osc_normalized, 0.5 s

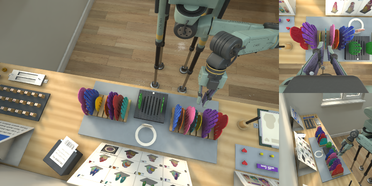R 601 111 999, 44 0 -90, 2 -100 1, 10. Camera 870 -55 1650, -36 -14 -92, -22 97 -6

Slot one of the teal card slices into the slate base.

[0.065, -0.002, -0.134, 0.009, 0.011, -0.001, 0.87]
